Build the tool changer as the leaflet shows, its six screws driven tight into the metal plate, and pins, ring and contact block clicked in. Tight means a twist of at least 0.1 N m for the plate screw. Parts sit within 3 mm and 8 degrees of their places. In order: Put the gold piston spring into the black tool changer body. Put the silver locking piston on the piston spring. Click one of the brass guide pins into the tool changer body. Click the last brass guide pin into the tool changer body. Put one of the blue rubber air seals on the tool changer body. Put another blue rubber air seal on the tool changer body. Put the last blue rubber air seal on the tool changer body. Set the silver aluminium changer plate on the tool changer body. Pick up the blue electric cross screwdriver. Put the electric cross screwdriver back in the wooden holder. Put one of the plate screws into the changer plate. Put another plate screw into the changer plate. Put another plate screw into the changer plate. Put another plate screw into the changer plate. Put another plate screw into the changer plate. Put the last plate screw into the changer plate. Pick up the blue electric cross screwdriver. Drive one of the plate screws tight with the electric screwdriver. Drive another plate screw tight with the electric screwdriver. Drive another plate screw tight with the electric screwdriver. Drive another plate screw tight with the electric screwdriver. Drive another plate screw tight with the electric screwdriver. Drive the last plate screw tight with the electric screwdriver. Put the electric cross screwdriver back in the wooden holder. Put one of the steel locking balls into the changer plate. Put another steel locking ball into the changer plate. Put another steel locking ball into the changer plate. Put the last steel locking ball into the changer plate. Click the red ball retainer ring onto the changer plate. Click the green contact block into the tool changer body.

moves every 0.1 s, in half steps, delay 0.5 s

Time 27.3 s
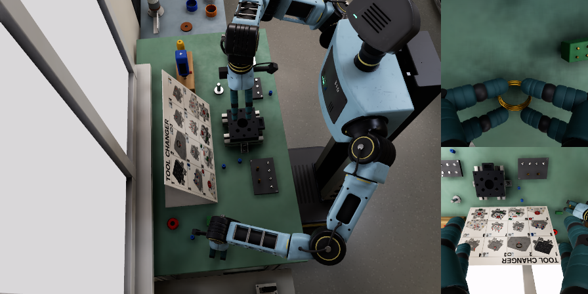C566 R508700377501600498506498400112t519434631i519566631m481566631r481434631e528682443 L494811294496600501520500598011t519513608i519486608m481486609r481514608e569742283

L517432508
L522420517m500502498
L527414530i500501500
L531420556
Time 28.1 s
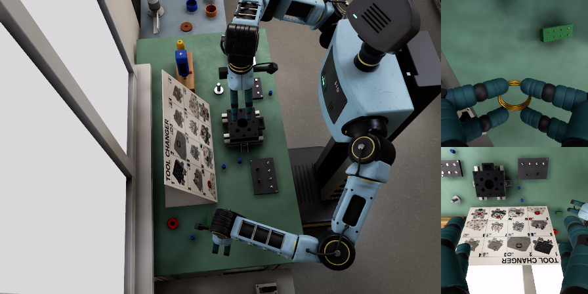C566 R508700377501600498506498400112t519434631i519566631m481566631r481434631e528682443 L499793298495600501520500598010t519513608i519487608m481486608r481514608e573736279

L521498608
L525498611i500499500m500501499r500500499
L528496613
L531496613500500500500
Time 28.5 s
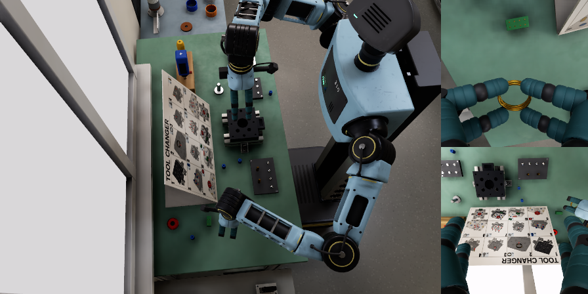C566 R508700377501600498506498400112t519434631i519566631m481566631r481434631e528682443 L503787312496600500520500598010t519513608i519487608m481486608r481514608e572735279

L529498612i500501500m500501500r500499500
L528496613
L527496618e446524559
L527498618t500499500e442514561
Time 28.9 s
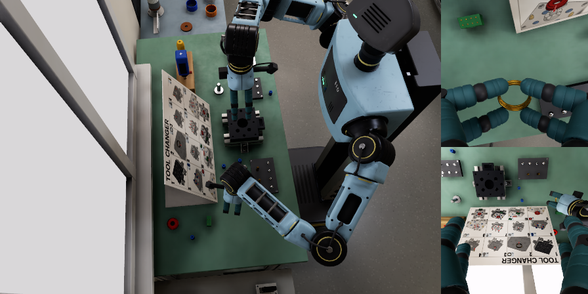C566 R508700377501600498506498400112t519434631i519566631m481566631r481434631e528682443 L507786331496600500520500598011t519513608i519486608m481486608r481514608e567740284

L525500616i500502499e439502562
L523500612m500502499r500498499e439496564
L517498610i500503498e440488567
L510498610t500498499m500503499r500497498e441484576
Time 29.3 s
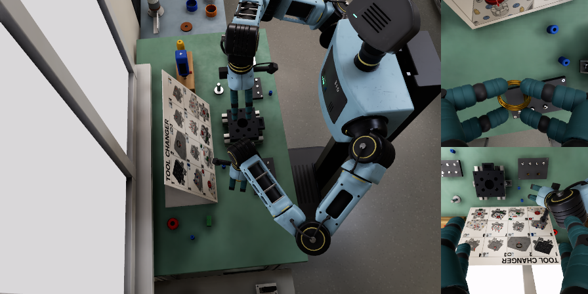C566 R508700377501600498506498400112t519434631i519566631m481566631r481434631e528682443 L512786350496600500520501598011t519513608i519486608m481486608r481514608e558745292

L503498610
L499498604
L497498598
L496502589
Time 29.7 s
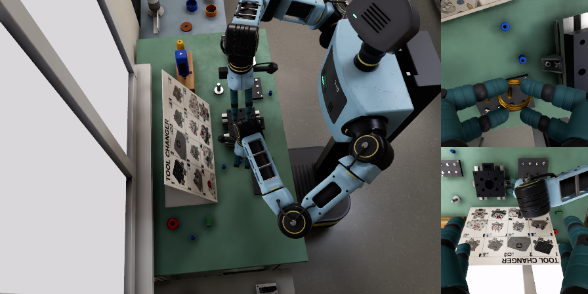C566 R508700377501600498506498400112t519434631i519566631m481566631r481434631e528682442 L515786370496600500520501598010t519513608i519486608m481486608r481514608e548745304

L496508579
L494514568
L494520555
L496526539
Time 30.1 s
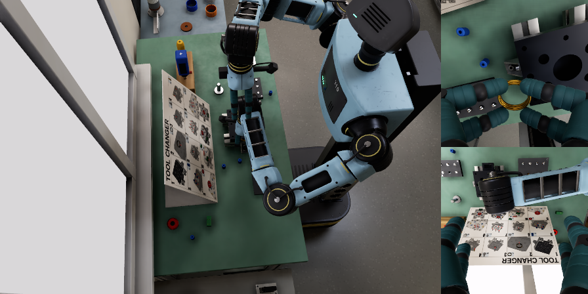C566 R508700377501600498506498400112t519434631i519566631m481566631r481434631e528682443 L515786388496600500520501598010t519513608i519486608m481486609r481514608e540744319

L498528523
L500524510
L502516501
L503508500500500500500
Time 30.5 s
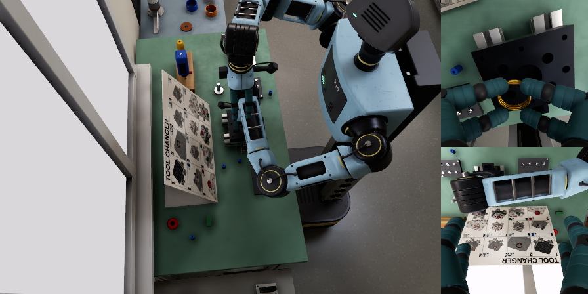C566 R508700377501600498506498400112t519434631i519566631m481566631r481434631e528682443 L514788401496600499520501598010t519513608i519486608m481486609r481514608e537744330

hold
Li500504497r500496497
L502500501
hold
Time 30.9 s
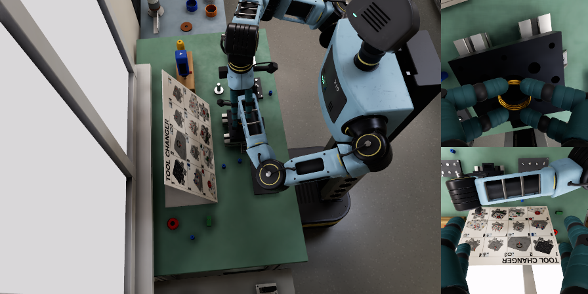C566 R508700377501600498506498400112t519434631i519566631m481566631r481434631e528682443 L514793404496600500520501598010t519513608i519486608m481486609r481514608e537745333

hold
L506504499
L508508499
L508512499
L506512499
L503510500t500499500m500502499
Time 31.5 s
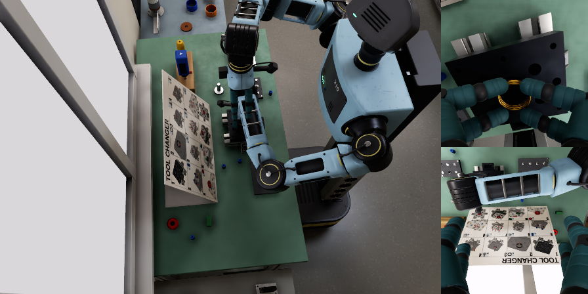C566 R508700377501600498506498400112t519434631i519566631m481566631r481434631e528682443 L514793404497600500520501598010t519513608i519486608m481486609r481514608e537745333

hold
hold
Lt500500501i500503497m500501500r500497498
hold
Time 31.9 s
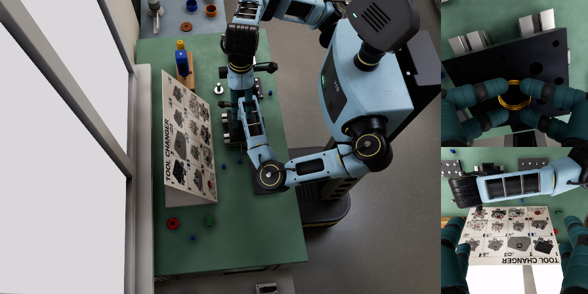C566 R508700377501600498506498400112t519434631i519566631m481566631r481434631e528682443 L515795404497600500520501598010t519513608i519486608m481486609r481514608e538746333

hold
Li500503498
hold
L501500498
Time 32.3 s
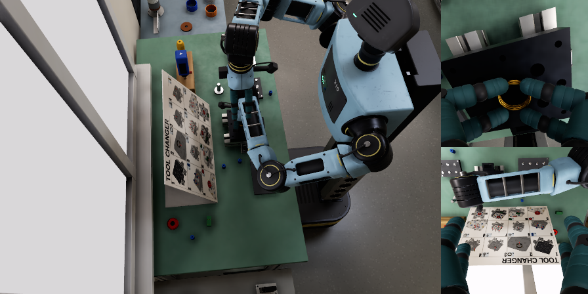C566 R508700377501600498506498400112t519434631i519566631m481566631r481434631e528682443 L515796404497600500520501598010t519513609i519486608m481486609r481514608e538746333

hold
hold
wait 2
L503500500
hold
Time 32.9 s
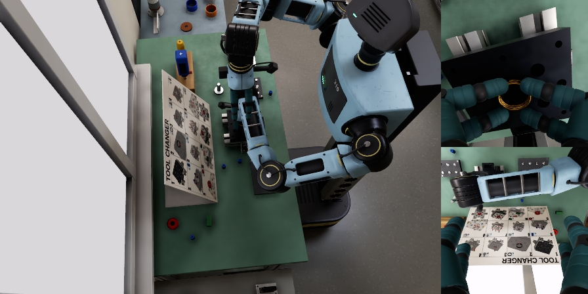C566 R508700377501600498506498400112t519434631i519566631m481566631r481434631e528682443 L514796403496600500520501598010t519513609i519486608m481486609r481514608e538746333

L503502500
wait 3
Lt500500499i500502499r500498499
Lt500500499i500501500r500499500
Lt500501500i500499500m500499500r500501500
Lt500503501i500496500m500496500r500503500
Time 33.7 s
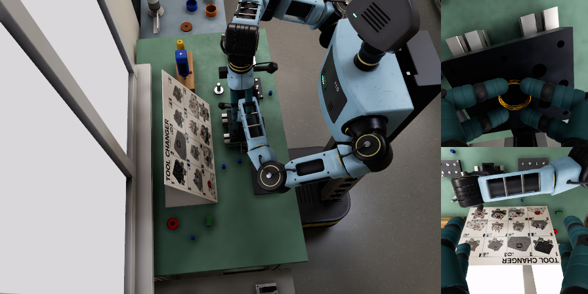C566 R508700377501600498506498400112t519434631i519566631m481566631r481434631e528682443 L515796403496600500520501598010t519513609i519486608m481486609r481514608e538747332

Lt500506501i500494500m500494500r500506500
Lt500507500i500494500m500494500r500506500
hold
Li500498501r500503501
hold
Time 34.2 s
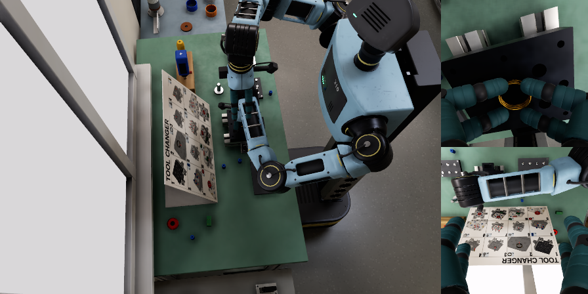C566 R508700377501600498506498400112t519434631i519566631m481566631r481434631e528682443 L515796403496600500520501598012t519514609i519485608m481485609r481515608e538747332

Lm500499500
hold
hold
L502488501
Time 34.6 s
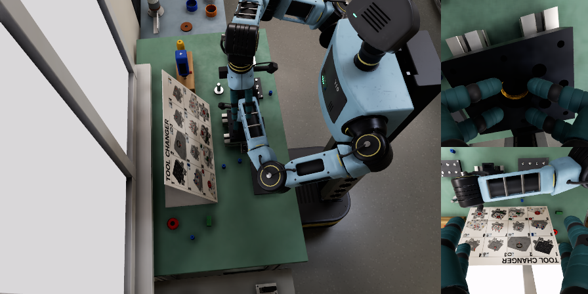C566 R508700377501600498506498400112t519434631i519566631m481566631r481434631e528682443 L515796403496600500520501598025t519521609i519479609m481479609r481521609e538747332

L502476501
L502466501
L503462502
L504464501
L504470501
L503482500
hold
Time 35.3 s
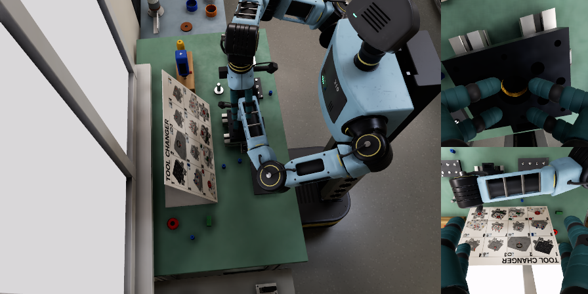C566 R508700377501600498506498400112t519434631i519566631m481566631r481434631e528682443 L515793403496600500520501598025t519521609i519479609m481479609r481521609e537745332

hold
hold
Li500499500
Lt500505507i500494507m500495507r500505507
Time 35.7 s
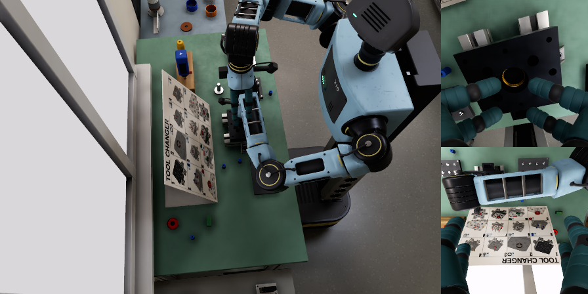C566 R508700377501600498506498400112t519434631i519566631m481566631r481434631e528682443 L515788404496600500520501598025t519521609i519479609m481479609r481521609e536744332

Lt500518518i500481518m500481518r500519518
Lt500533521i500465521m500465521r500535521
Lt500537515i500464516m500464516r500536516
Li500470506m500470506r500530506
Lt500513500
Lt500506499
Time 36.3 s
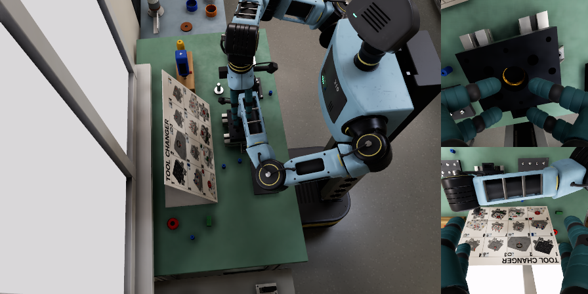C566 R508700377501600498506498400112t519434631i519566631m481566631r481434631e528682443 L515788404496600500520501598031t519523613i519477612m481477612r481523612e536743333

Lt500503499
L503498500t500496499i500507500m500507500r500493500
L504496488t500488500i500513500m500513500r500487500
L508494473500502500500t500488500i500513500m500513500
